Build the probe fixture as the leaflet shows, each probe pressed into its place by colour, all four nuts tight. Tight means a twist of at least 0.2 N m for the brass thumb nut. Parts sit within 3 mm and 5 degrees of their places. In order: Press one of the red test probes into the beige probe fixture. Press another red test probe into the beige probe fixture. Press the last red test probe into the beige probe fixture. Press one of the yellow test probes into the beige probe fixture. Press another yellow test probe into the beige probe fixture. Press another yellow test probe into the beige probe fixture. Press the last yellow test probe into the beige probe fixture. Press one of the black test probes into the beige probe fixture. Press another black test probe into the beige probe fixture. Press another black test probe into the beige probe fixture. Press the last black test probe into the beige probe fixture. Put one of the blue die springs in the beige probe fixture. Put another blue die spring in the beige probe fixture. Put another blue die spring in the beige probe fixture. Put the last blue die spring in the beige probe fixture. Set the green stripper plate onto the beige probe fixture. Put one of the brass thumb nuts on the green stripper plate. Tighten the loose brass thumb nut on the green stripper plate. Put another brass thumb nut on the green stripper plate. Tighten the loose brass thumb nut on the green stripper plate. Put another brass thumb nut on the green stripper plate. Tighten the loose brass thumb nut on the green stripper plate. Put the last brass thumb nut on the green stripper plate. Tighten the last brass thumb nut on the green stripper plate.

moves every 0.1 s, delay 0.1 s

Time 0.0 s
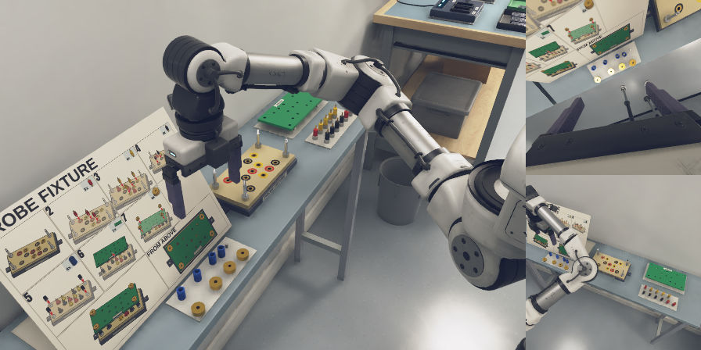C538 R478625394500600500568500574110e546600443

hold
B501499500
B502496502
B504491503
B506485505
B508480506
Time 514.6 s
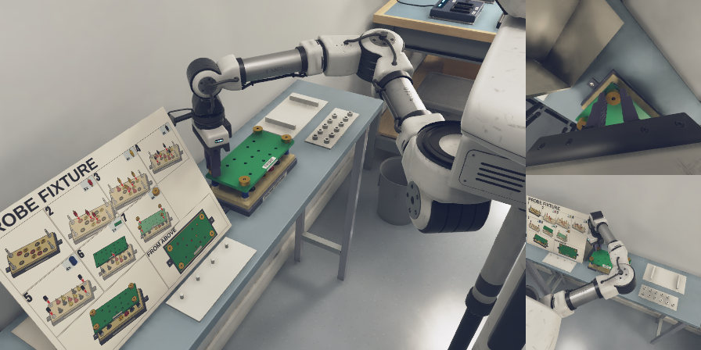C538 R471662459500600500456500590023e560599475

hold
hold
hold
R500500500500497500500
R500500500500489500500
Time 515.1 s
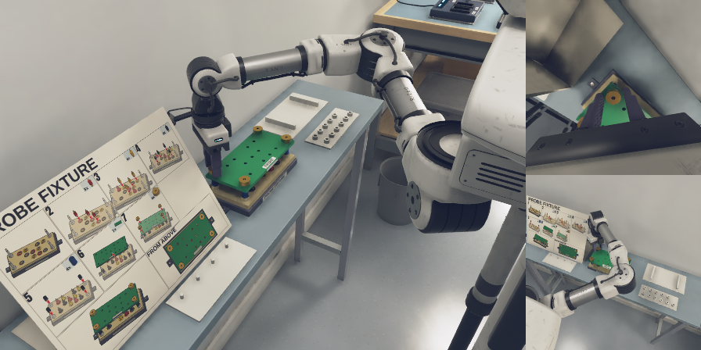C538 R471661459500600500456500590035e560599475

R500500500500482500500
R500500500500477500500
R500500500500471500500
R500500500500464500500
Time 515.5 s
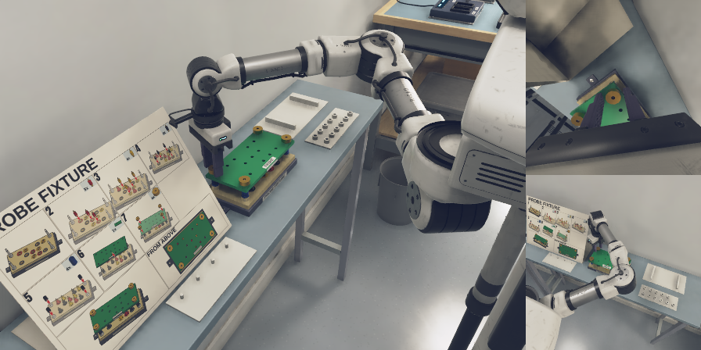C538 R471661459500600500434500575035e560601475

R500500500500462500500
R500501500500466500500
R500501500500475500500
R500501500500487500500
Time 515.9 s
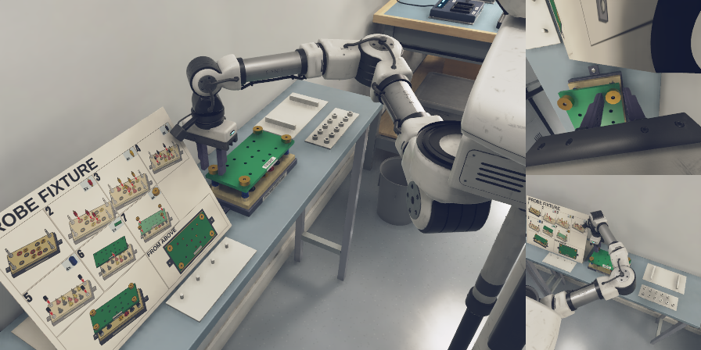C538 R471661459500600499406500535035e560603476

hold
hold
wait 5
R500501500500500500465
hold
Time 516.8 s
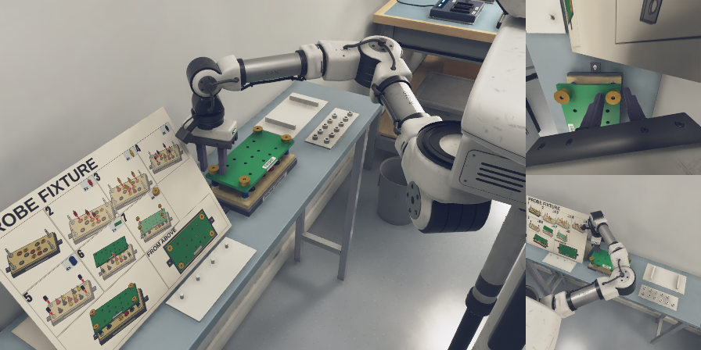C538 R471661459500600500404500528035e560603476

hold
hold
hold
hold
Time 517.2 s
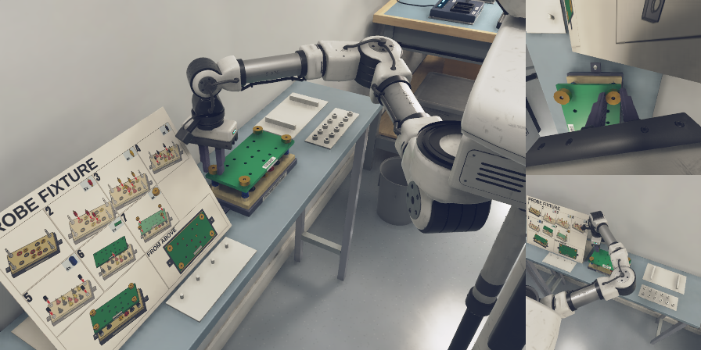C538 R471662459500600500404500528024e560603476

R499500500500503500500
R499500500500508500500
R499500500500513500500
R499500500500516500500
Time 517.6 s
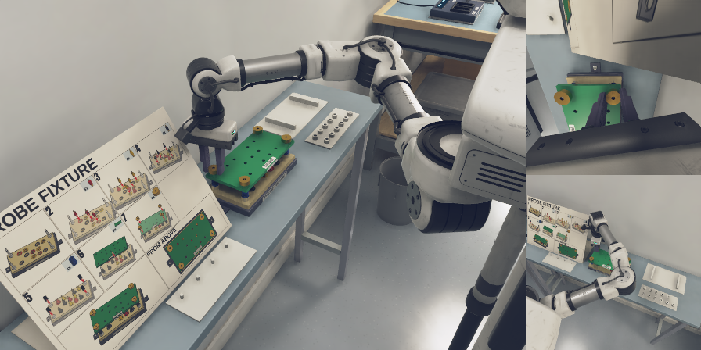C538 R471662459500600500406501534024e560603476

R499500500500515500500e500501500
hold
hold
hold
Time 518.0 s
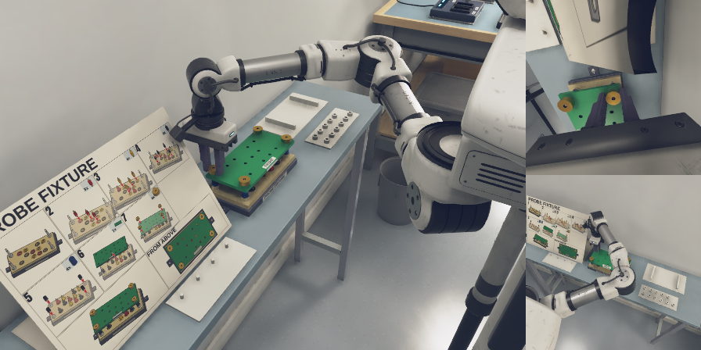C538 R471662459501600499412501547024e560603476

hold
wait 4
R499500500500507500500
R499500500500512500500
R499501501501510501500
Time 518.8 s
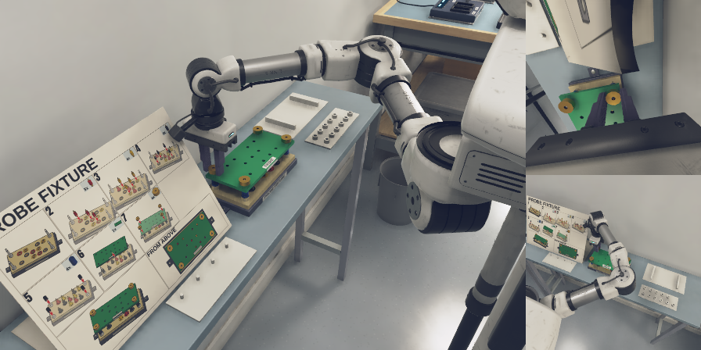C538 R471662459501600499415501553025e559603476

R500501501
R500501501500502500500
hold
hold
hold
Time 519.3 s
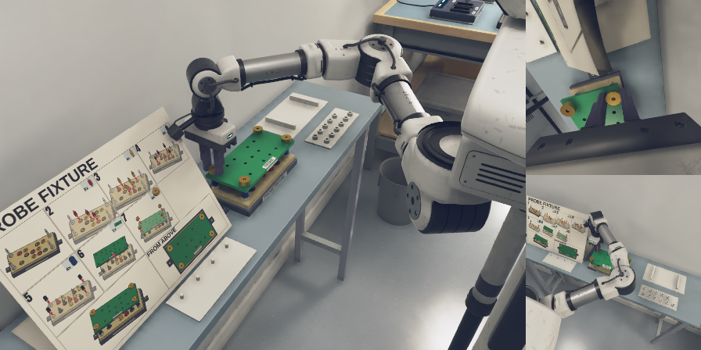C538 R471662459500600499417501556025e560602476

hold
hold
hold
hold
R500500501500501500514
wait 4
R500497500
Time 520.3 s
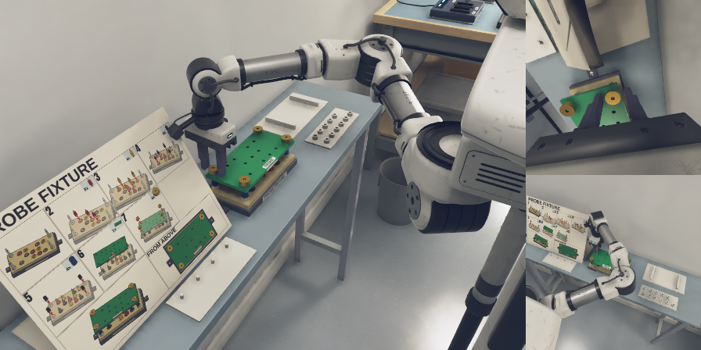C538 R471662459500600499418500557039e560602476

R500494500
R500488501
R501484502
R507480505500498500500
